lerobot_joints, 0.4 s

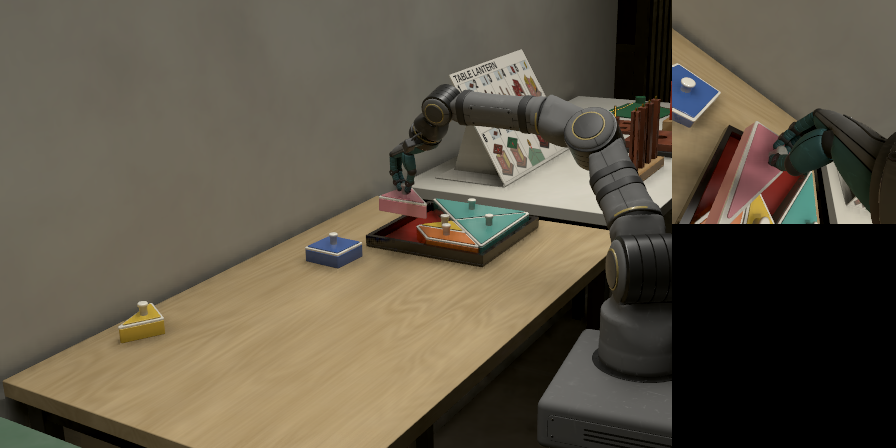R joints -117 -50 -115 62 -62 54 24, 591 -297 925, 3 -6 -100, 88 -47 5, 6, tips 13 29 104, 18 48 105, 3 48 106. Torso joints 403. Base. Camera -189 1501 1497, 44 -84 -31, -89 -45 -4
{"j1.pos": -117.3, "j2.pos": -50.4, "j3.pos": -114.9, "j4.pos": 62.2, "j5.pos": -61.7, "j6.pos": 53.9, "j7.pos": 23.7, "grip.pos": 8, "thumb_x.pos": 13.1, "thumb_y.pos": 29.3, "thumb_z.pos": 104.4, "index_x.pos": 17.7, "index_y.pos": 48.3, "index_z.pos": 104.8, "middle_x.pos": 3.3, "middle_y.pos": 48.1, "middle_z.pos": 105.8, "t1.pos": 403.5, "forward.pos": 0.0, "left.pos": 0.0, "turn_left.pos": 0.0}

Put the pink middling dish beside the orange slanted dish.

{"j1.pos": -118.5, "j2.pos": -53.7, "j3.pos": -115.6, "j4.pos": 61.2, "j5.pos": -63.1, "j6.pos": 51.2, "j7.pos": 22.0, "grip.pos": 0, "thumb_x.pos": 13.1, "thumb_y.pos": 39.7, "thumb_z.pos": 101.2, "index_x.pos": 17.2, "index_y.pos": 43.2, "index_z.pos": 103.2, "middle_x.pos": 3.8, "middle_y.pos": 42.4, "middle_z.pos": 103.0, "t1.pos": 403.5, "forward.pos": 0.0, "left.pos": 0.0, "turn_left.pos": 0.0}
